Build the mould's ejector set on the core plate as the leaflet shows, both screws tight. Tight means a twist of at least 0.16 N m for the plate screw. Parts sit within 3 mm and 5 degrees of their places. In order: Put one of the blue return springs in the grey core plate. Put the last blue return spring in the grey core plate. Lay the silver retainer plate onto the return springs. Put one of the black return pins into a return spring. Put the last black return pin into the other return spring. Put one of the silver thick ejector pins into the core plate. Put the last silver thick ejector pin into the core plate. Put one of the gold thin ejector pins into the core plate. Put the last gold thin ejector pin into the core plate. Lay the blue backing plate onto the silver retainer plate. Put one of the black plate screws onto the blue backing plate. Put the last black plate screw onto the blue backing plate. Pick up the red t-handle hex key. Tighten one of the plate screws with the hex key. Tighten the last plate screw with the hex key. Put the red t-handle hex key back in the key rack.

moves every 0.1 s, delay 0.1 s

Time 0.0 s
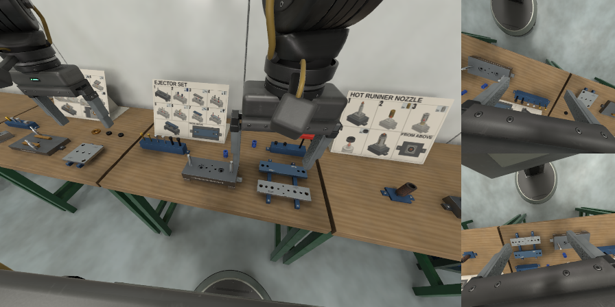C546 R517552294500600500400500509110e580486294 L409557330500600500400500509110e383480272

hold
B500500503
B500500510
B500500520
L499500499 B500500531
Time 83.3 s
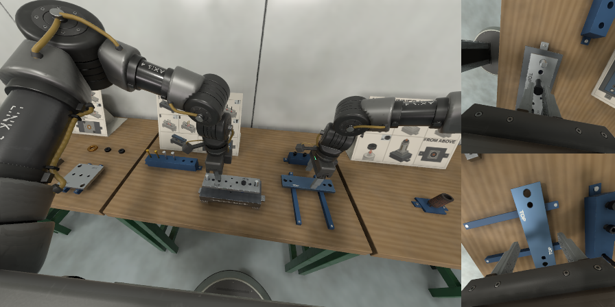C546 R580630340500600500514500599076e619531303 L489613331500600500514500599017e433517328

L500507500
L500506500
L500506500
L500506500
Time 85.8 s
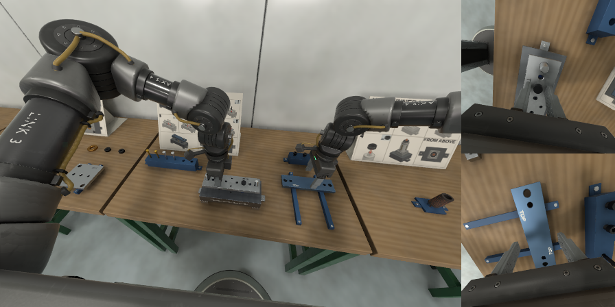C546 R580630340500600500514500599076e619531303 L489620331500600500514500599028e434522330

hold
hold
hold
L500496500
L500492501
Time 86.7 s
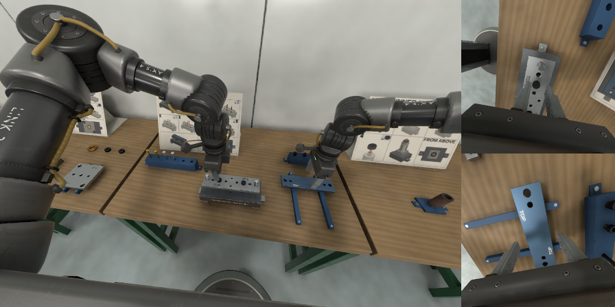C546 R580630340500600500514500599076e619531303 L487613333500600500514500599028e432518328

L465496525500500500497
L462499526
L460500527e469499494
L460499526
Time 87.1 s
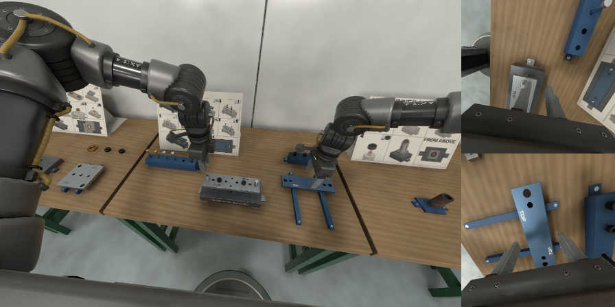C546 R580630340500600500514500599076e619531303 L474611342500600500514500599028e421517327

L460498526
L460498526
L460499527
L460501527501500500503
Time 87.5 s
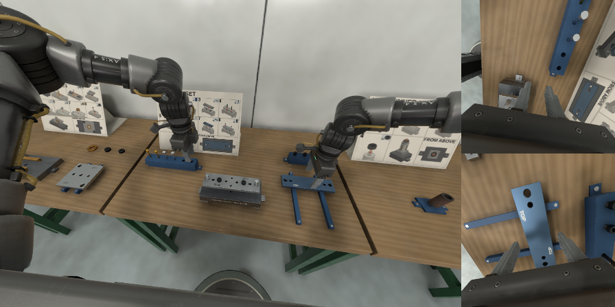C546 R580630340500600500514500599076e619531303 L458610352500600500514500599028e409517324

L460501527e483501495
L460500527
L464502526500500500497
L469508523
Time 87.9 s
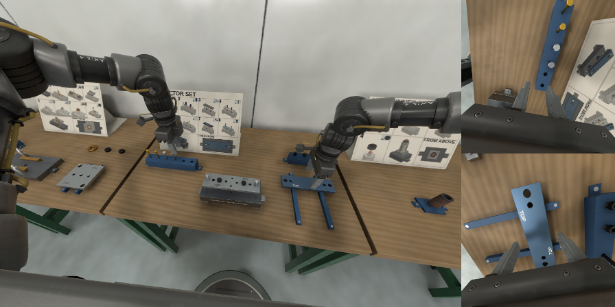C546 R580630340500600500514500599076e619531303 L444611362500600500515500599031e402518322

L479516516
L488521510e495521505
L494519503
L498514500
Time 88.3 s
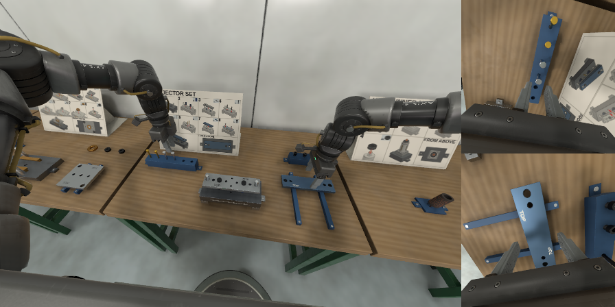C546 R580630340500600500514500599076e619531303 L435617369500600500515500599026e400523323

L500510500
L501510499
L501510500
L500510500
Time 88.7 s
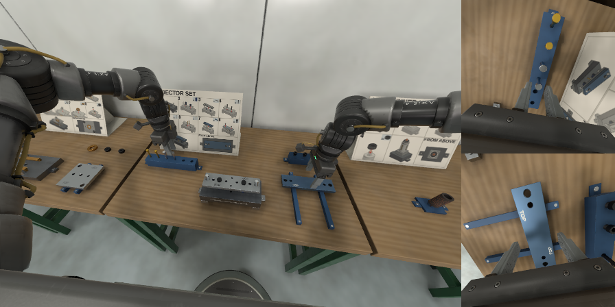C546 R580629340500600500514500599076e619531303 L435621369500600500514500599026e399527324

L500509500
L500507500
L500504500
hold
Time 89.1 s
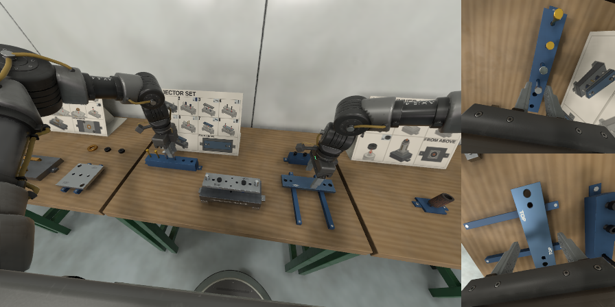C546 R580629340500600500514500599076e619531303 L435624369500600500514500599026e399529325

hold
L500500500500500500497
hold
L500500500500500500497
hold
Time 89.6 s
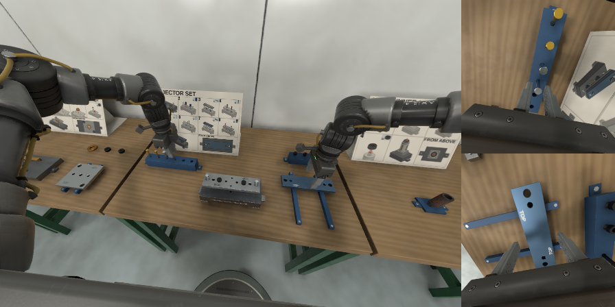C546 R580629340500600500514500599076e619531303 L435624369500600500514500599023e399530325

L500500499500500500497
hold
L500500500500500500497
hold
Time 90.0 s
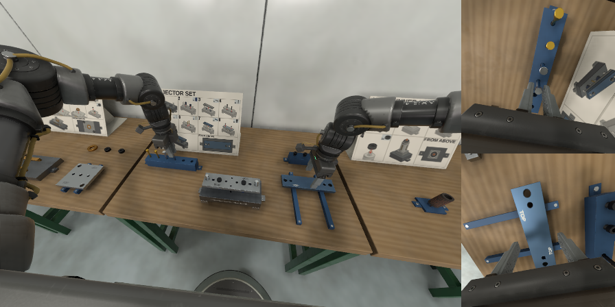C546 R580629340500600500514500599076e619531303 L435624369500600500514500599018e399530325

L500499500500500500497
hold
hold
L500500500
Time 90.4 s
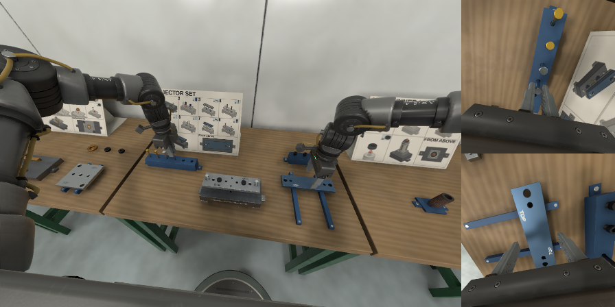C546 R580629340500600500514500599076e619531303 L435624369500600500514500599013e399530325

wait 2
L501497500
L501494500
L500488500
L500483499
L499475500
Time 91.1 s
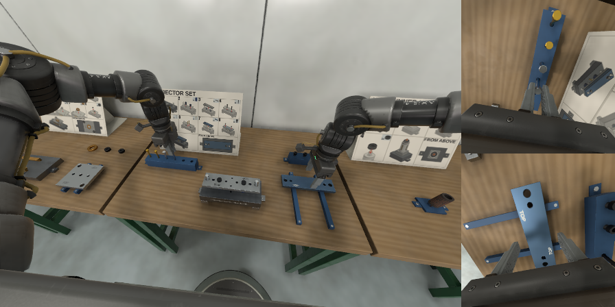C546 R580629340500600500514500599076e619531303 L435621369500600500514500599013e399529325

L500469500
L501461500
L504457497
L511455493e507471491
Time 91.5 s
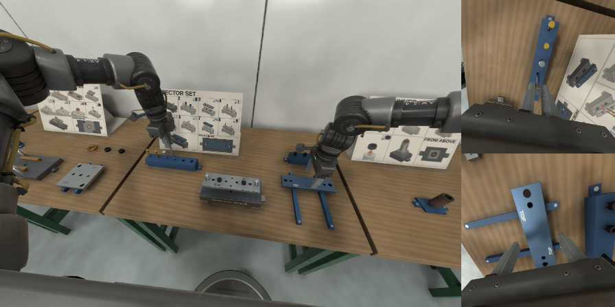C546 R580629340500600500514500599076e619531303 L435609369500600500514500599013e399522322

L520459488
L530468483
L536481478e517478496
L541491476
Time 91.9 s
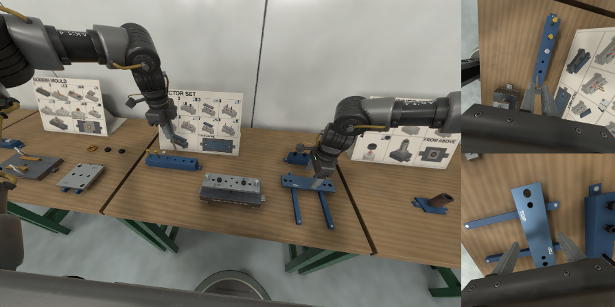C546 R580630340500600500514500599076e619531303 L443595364500600500514500599013e402512319

L543497475
L544500475
L544500476e525495504
L543499476
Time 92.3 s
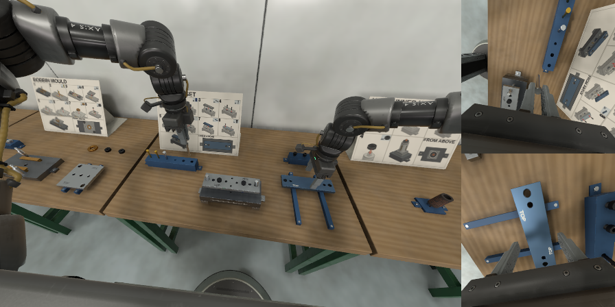C546 R580630340500600500514500599076e619531303 L460594354500600500514500599013e410508320

L543497476
L544498474
L543499474
L542501475
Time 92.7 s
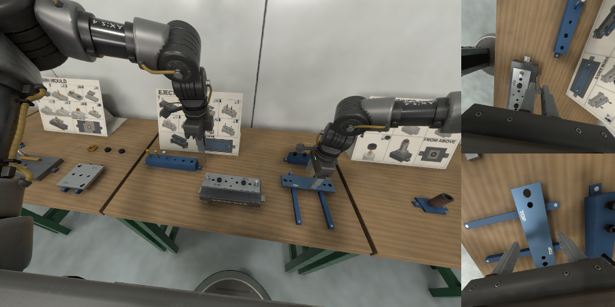C546 R580630340500600500514500599076e619531303 L477593345500600500514500599013e420506321

L542501476e535497502
L542501476500500500500
L540500476
L535503478
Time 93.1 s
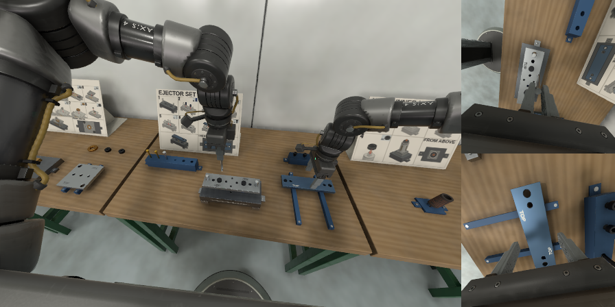C546 R580630340500600500514500599076e619531303 L493593335500600500514500599013e434506322

L529506482
L520511488
L512514493
L505513497
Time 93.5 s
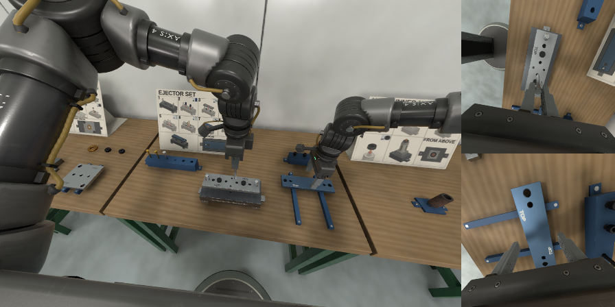C546 R580630340500600500514500599076e619531303 L504596329500600500514500599013e444507323

L502509499
hold
L500501500
hold
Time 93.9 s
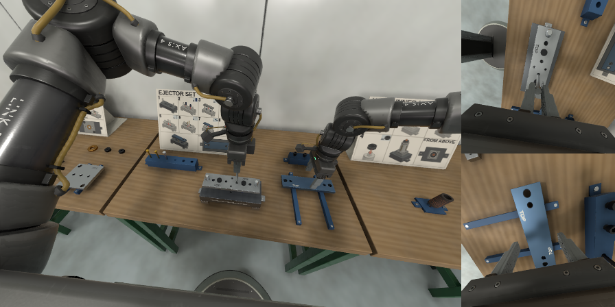C546 R580630340500600500514500599076e619531303 L505600329500600500514500599013e446510324

hold
L500501500
L500503500
L500505500
L499505500
L499506500
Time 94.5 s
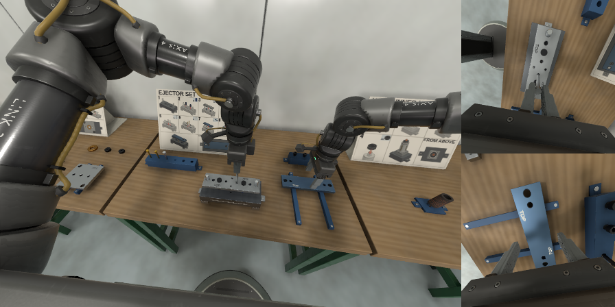C546 R580630340500600500514500599076e619531303 L505601329500600500514500599013e446511324

L499506500
L500507500
L500506500
L501506500
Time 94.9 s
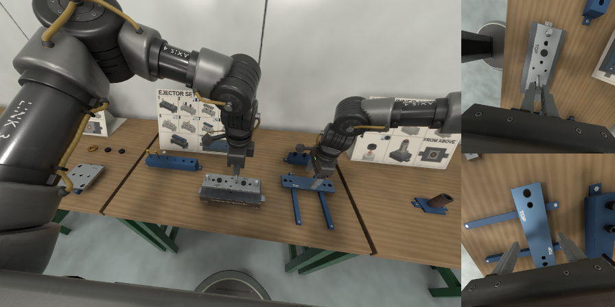C546 R580630340500600500514500599076e619531303 L505603329500600500514500599013e446512325

L501506500
L500506499
L500506499
L500506500e501502500
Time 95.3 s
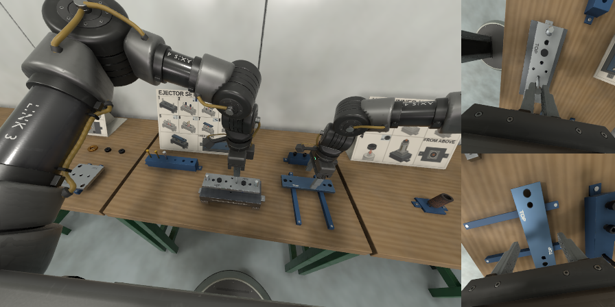C546 R580630340500600500514500599076e619531303 L505606329500600500514500599013e447514326

L500507500
L500506500
L500506500
L499506500
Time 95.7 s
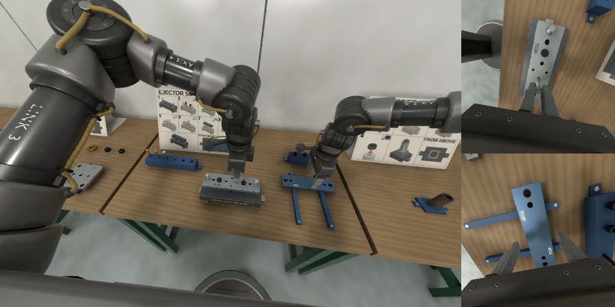C546 R580630340500600500514500599076e619531303 L505608329500600500514500599013e448515326

L499506500
L500506500
L500506500
L500506500
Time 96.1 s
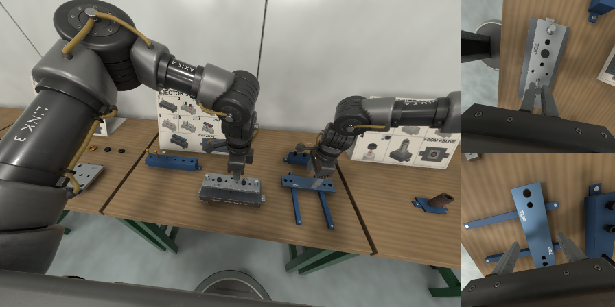C546 R580630340500600500514500599076e619531303 L505610329500600500514500599013e448517327

L500506500
L500506500
L500506500
L500506500
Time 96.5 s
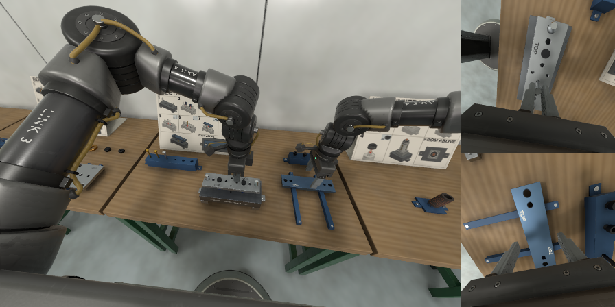C546 R580630340500600500514500599076e619531303 L505612329500600500514500599013e448519328

L500507500
L500507500
L499506500
L499506500
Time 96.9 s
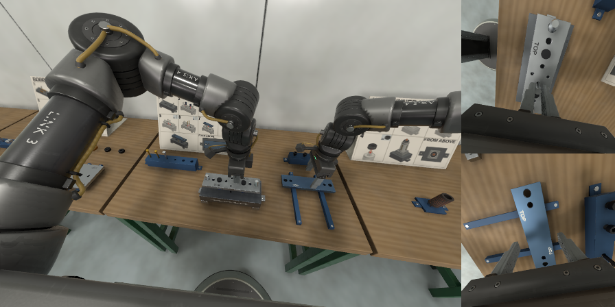C546 R580630340500600500514500599076e619531303 L505615329500600500514500599013e449521328

L499505500
L500506500
L500506500
L500506500
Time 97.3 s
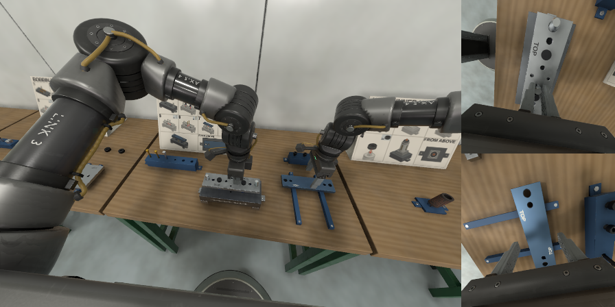C546 R580630340500600500514500599076e619531303 L505617329500600500514500599013e449522329

L500506500
hold
hold
hold
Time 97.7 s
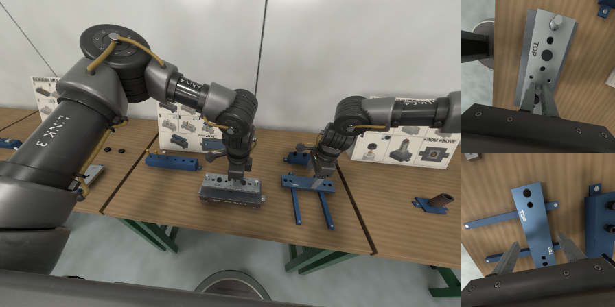C546 R580630340500600500514500599076e619531303 L505620329500600500514500599013e449524329

L500500500500500500511
hold
hold
hold
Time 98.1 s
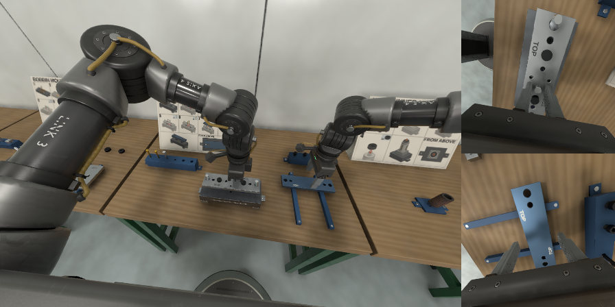C546 R580630340500600500514500599076e619531303 L505620329500600500514500599024e449524329

L500499500
L500496500
L500493500
L499493500
hold
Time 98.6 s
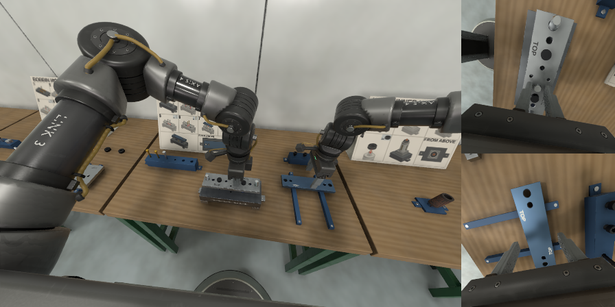C546 R580630340500600500514500599076e619531303 L505618329500600500514500599024e449523329

hold
hold
L500498500
L500494500
L498488500e497488496
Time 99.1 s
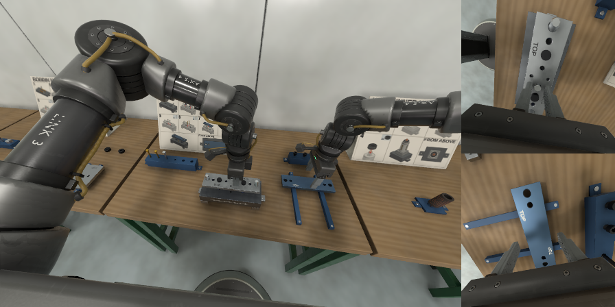C546 R580630340500600500514500599076e619531303 L505618329500600500514500599024e449522329

L494484502
L486484507
L477487512
L467493518
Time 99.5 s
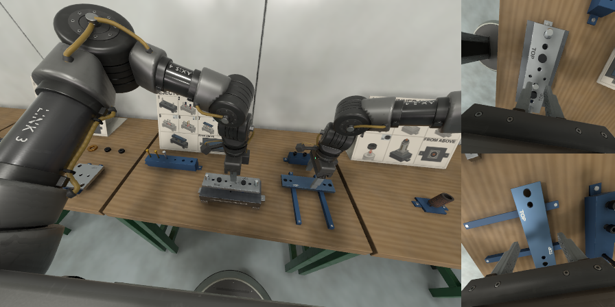C546 R580630340500600500514500599076e619531303 L501612331500600500514500599024e446518328

L460497520
L457499522
L457500523e463498498
L457500524
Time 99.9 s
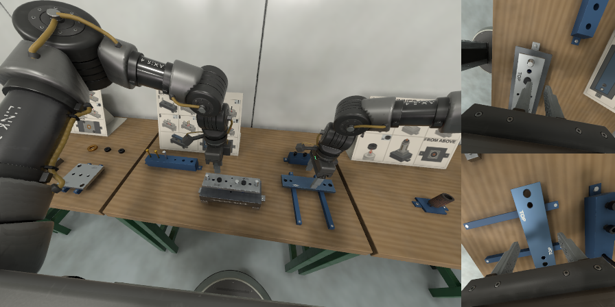C546 R580629340500600500514500599076e619531303 L486610339500600500514500599024e432517328

L458500523
L458500523
L457500523
L456500523
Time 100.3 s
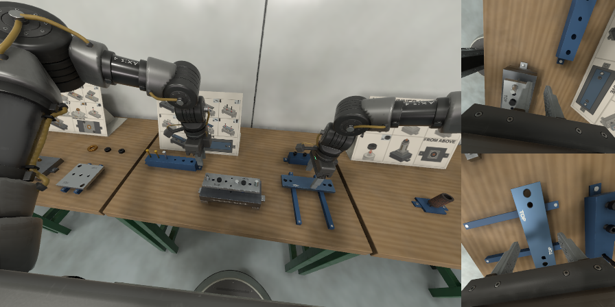C546 R580630340500600500514500599076e619531303 L472611347500600500514500599024e418517327

L456500522e472499492
L456500522
L457499522
L456499522
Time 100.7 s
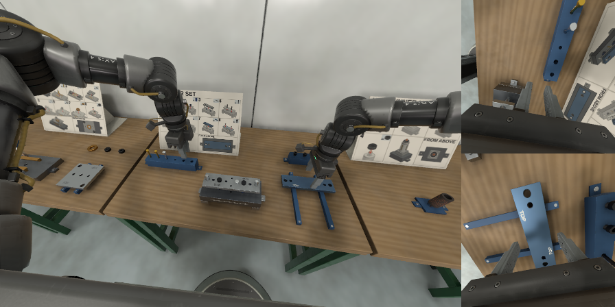C546 R580630340500600500514500599076e619531303 L453611357500600500514500599024e407517324

L456499523
L457500522
L460500521
L465505518
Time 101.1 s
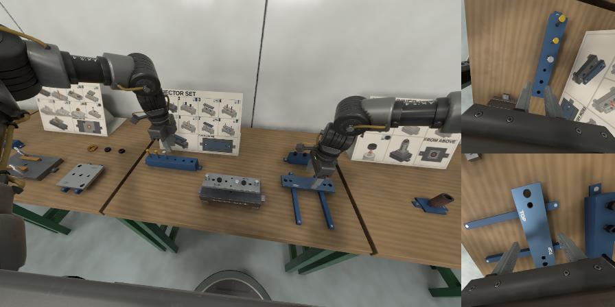C546 R580630340500600500514500599076e619531303 L438611364500600500514500599024e399519321

L471511515e489514501
L481517509
L490518505
L497515502
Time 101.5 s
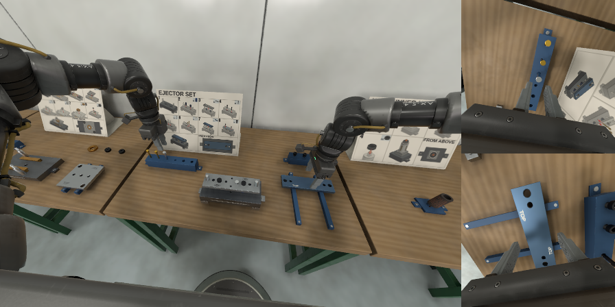C546 R580630340500600500514500599076e619532303 L426616370500600500514500599024e395524321

L499510500
L500508499
L500510499
L500511499
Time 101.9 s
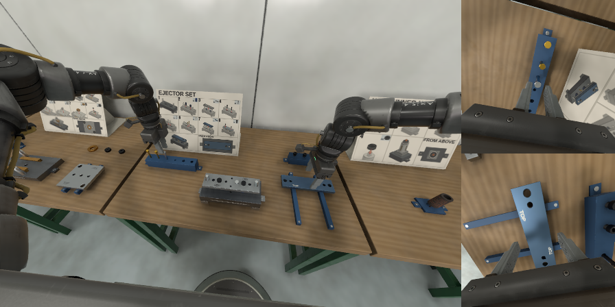C546 R580630340500600500514500599076e619532303 L425620371500600500514500599024e394527322

L500511500
L500509500
L500507500
L500504500
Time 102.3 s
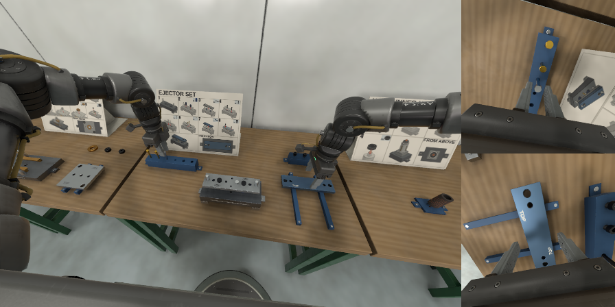C546 R580630340500600500514500599076e619532303 L425624371500600500514500599024e394530323

hold
hold
L500499500500500500497
hold
hold
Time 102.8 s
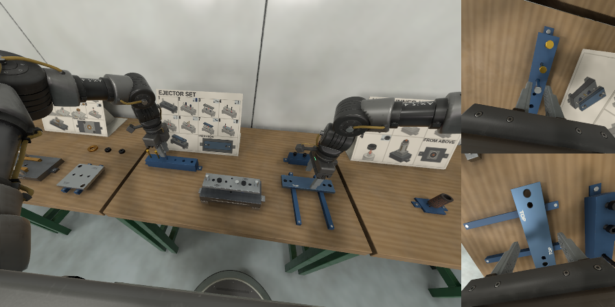C546 R580630340500600500514500599076e619532303 L425625371500600500514500599024e394531323

L500500500500500500497
hold
L500500500500500500497
hold
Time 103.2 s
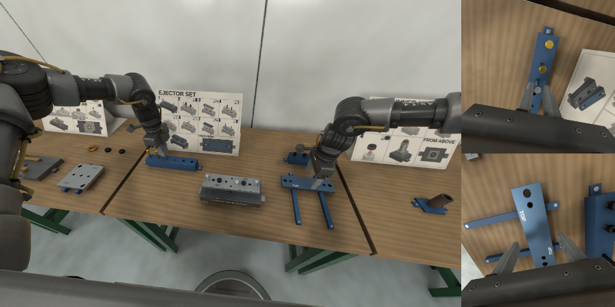C546 R580630340500600500514500599076e619532303 L425625371500600500514500599015e395531323

L500500499500500500497
hold
L500500500500500500497
hold
L500500500
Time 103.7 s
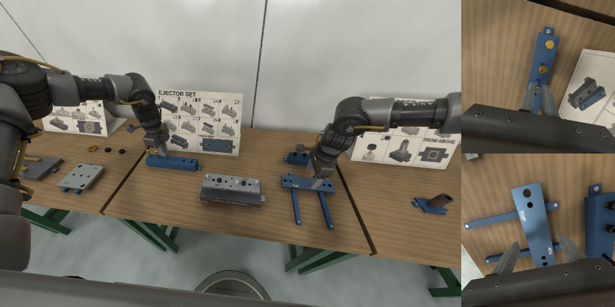C546 R580630340500600500514500599076e619532303 L425625371500600500514500599013e394531323

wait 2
L499497500
L499494499
L500487499
L500482499
L501474500
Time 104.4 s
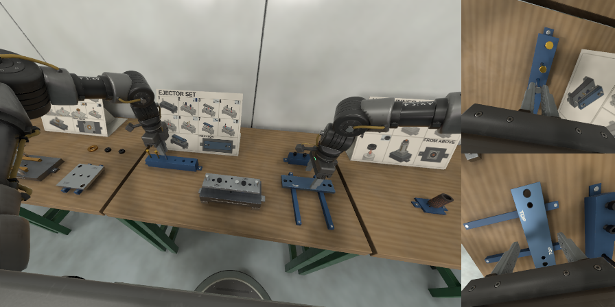C546 R580630340500600500514500599076e619532303 L425623370500600500514500599013e394529322

L501469500
L503462500
L504458498
L511457494
